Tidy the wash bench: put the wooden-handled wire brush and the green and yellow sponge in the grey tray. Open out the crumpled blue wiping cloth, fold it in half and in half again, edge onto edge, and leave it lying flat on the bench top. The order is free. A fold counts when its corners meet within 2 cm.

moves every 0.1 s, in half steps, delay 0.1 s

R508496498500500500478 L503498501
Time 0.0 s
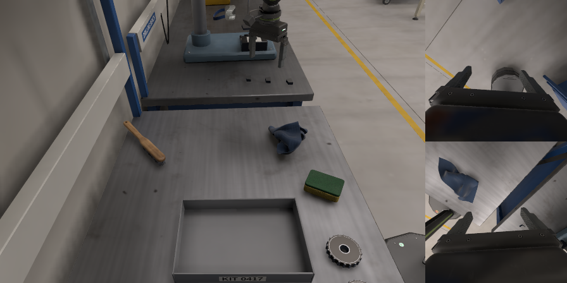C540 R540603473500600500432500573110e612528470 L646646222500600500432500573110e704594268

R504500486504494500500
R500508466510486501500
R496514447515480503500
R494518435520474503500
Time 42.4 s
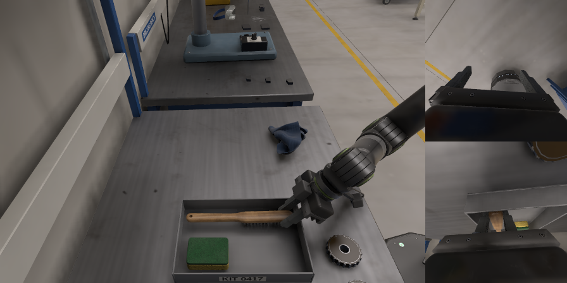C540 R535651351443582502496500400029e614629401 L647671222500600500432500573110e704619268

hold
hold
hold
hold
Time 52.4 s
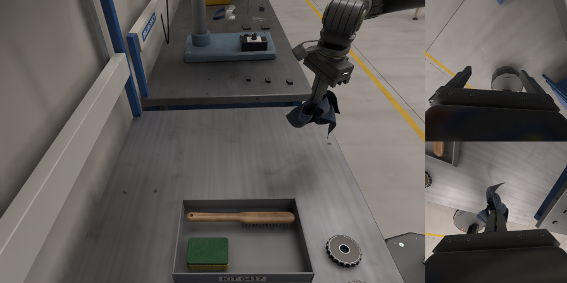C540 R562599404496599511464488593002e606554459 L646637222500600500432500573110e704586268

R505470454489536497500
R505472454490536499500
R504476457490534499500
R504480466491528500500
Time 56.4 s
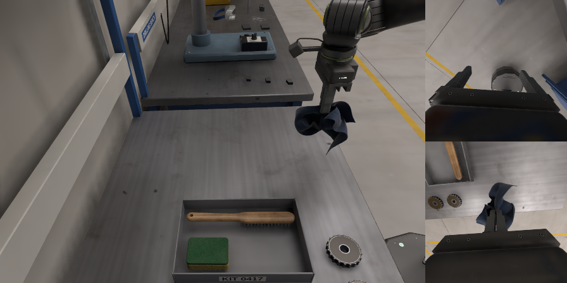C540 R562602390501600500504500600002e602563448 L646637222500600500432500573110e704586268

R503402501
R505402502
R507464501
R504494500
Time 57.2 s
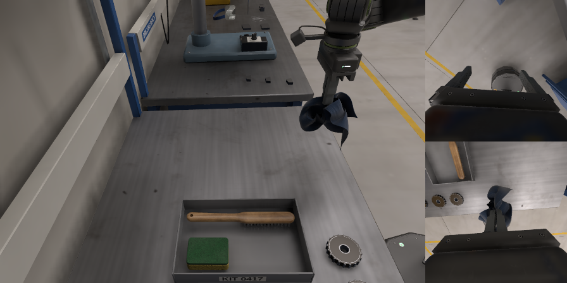C540 R562591390501600500503500600002e600558449 L646637222500600500432500573110e704586268

hold
hold
hold
hold
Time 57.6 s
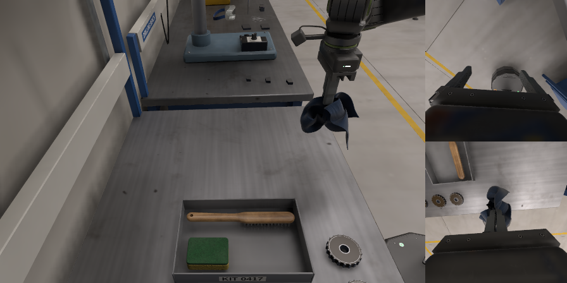C540 R562591390501600500503500600002e600558449 L647637222500600500432500573110e704586268

hold
hold
hold
hold
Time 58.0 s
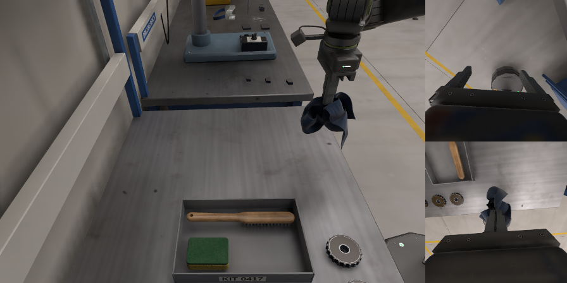C540 R562591390501600500503500600002e600558449 L646637222500600500432500573110e704586268

hold
hold
hold
hold
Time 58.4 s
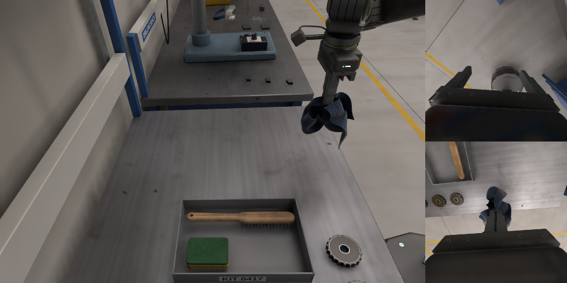C540 R562591390501600500503500600002e600558449 L646637222500600500432500573110e704586268

hold
hold
hold
hold
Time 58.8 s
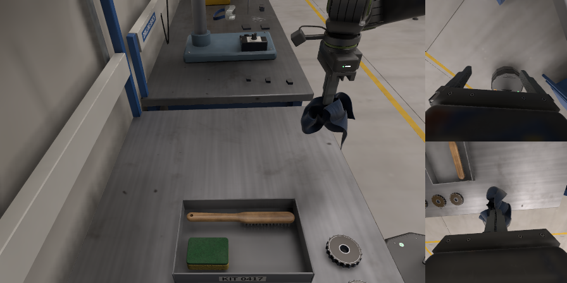C540 R562591390501600500503500600002e600558449 L646637222500600500432500573110e704586268

hold
hold
hold
R504522523507500501500
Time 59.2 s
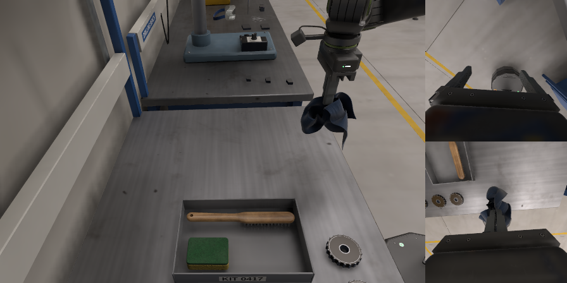C540 R562591390501600500503500600002e600558449 L646637222500600500432500573110e704586268

R504548545514498501500
R505562559519498501500
R503566564522498499500
R502570567522496499500
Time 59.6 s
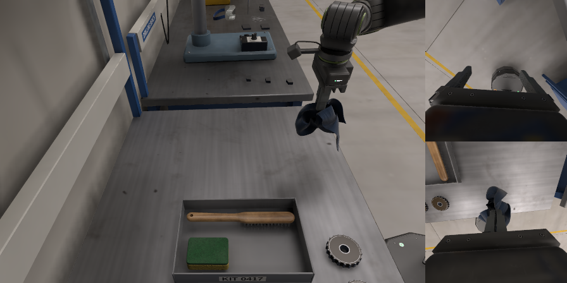C540 R562603400500599511502489599002e604562452 L646637222500600500432500573110e704586268

R504570566523496501500
R503570564523498501500
R504572562523498501500
R504574550526496502500
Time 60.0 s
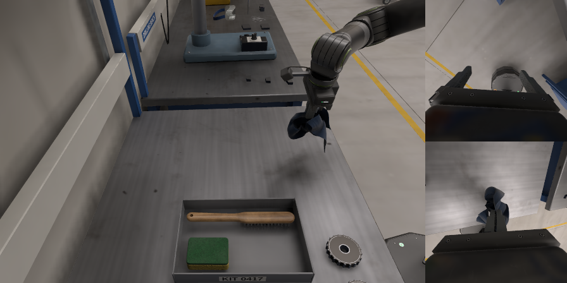C540 R562619414501596528500472596002e611571453 L646637222500600500432500573110e704586268

R503574535530496502500
R500570513531494503500
R502566495531494506500
R502558483530496504500
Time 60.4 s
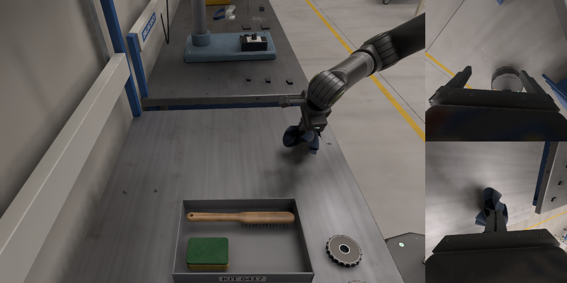C540 R562636421498587549497451587002e618586444 L646637223500600500432500573110e704586268

R501548477528498501500
R502538470521498500500
R501532465512500500500
R501528465509500500500
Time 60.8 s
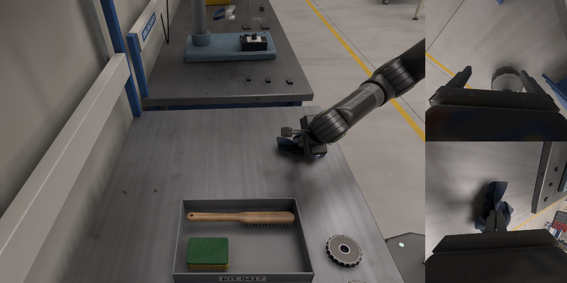C540 R562647415497577564496436577002e623598426 L646637222500600500432500573110e704586268

R501524468507500501520
R501514481
hold
R504498500
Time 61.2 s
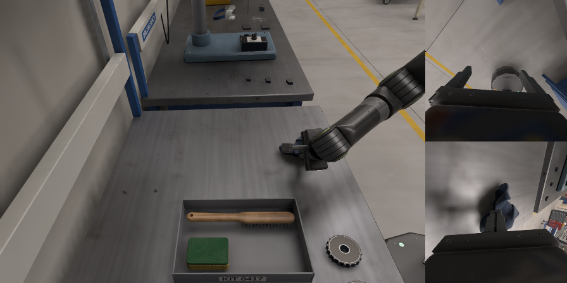C540 R562651410497574567496433574002e623601416 L646637222500600500432500573110e704586268

hold
hold
hold
hold
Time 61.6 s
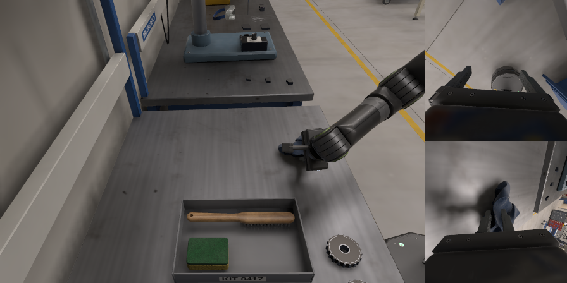C540 R562651410497575567496433574022e623601416 L646637223500600500432500573110e704586268

hold
hold
R496494500
R489492501500500500478
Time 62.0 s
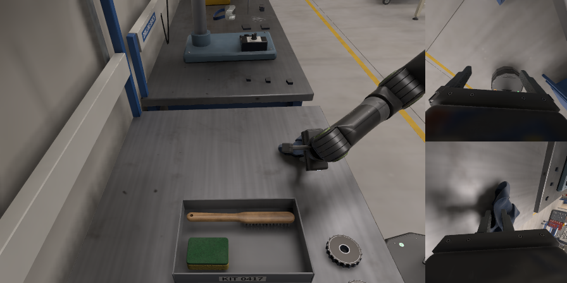C540 R562651410497575567496433574022e623601416 L646637222500600500432500573110e704586268

R491494500
hold
hold
hold
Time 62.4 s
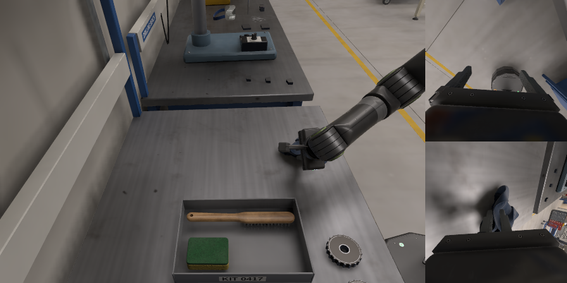C540 R560651410497575567496433574008e621600416 L646637222500600500432500573110e704586268

hold
hold
hold
hold
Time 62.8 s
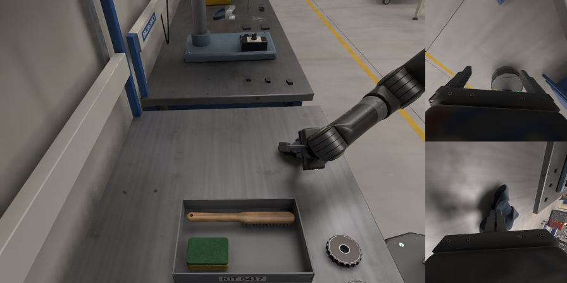C540 R560651410497575567496433574002e621600416 L646637222500600500432500573110e704586268

hold
hold
R504478500489502501500
R504458498478502501500
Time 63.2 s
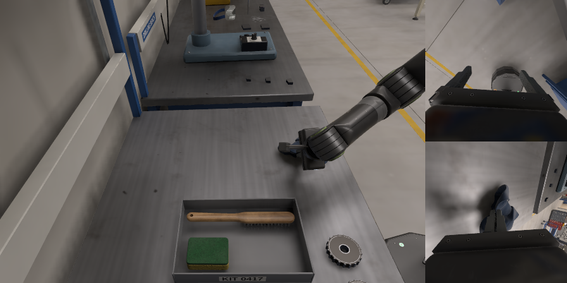C540 R560650410497575566496434575002e621600416 L646637222500600500432500573110e704586268

R504448498471500502500
R505444497467500502500
R504438495463502500500
R505432488462504498500
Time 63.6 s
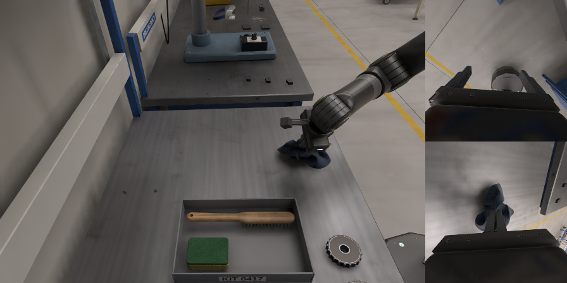C540 R560639409496588547497453588002e619595429 L646637223500600500432500573110e704586268

R506424481468504499500
R506418474472504499500
R507418467475504500500
R505418463478504501500
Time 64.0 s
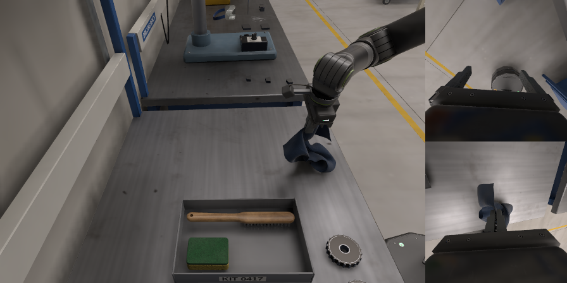C540 R561622404498597525499475597002e613582443 L646637222500600500432500573110e704586268

R505418463480504497500
R505418463480504497500
R505418463481504499500
R508422464483504498500
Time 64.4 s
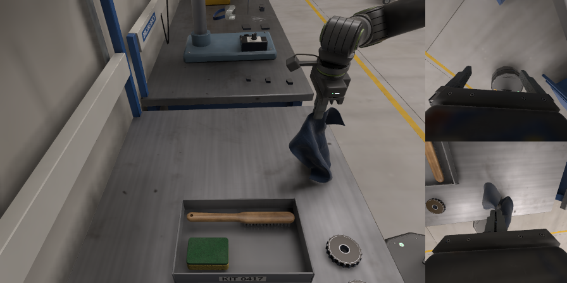C540 R562605396499599510502490599002e606569447 L646637222500600500432500573110e704586268

R509434470486502499500
R506448478488502500500
R505470488493502499500
R503490496
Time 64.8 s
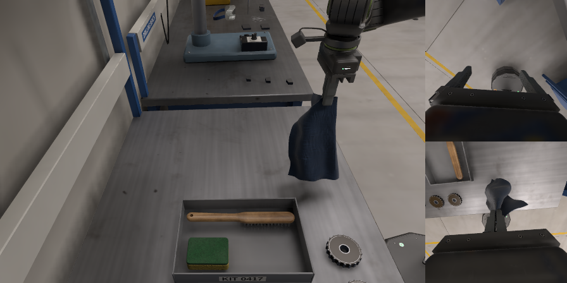C540 R562591390500600501504499600002e601559449 L646637222500600500432500573110e704586268

hold
hold
hold
R504498500498500501500
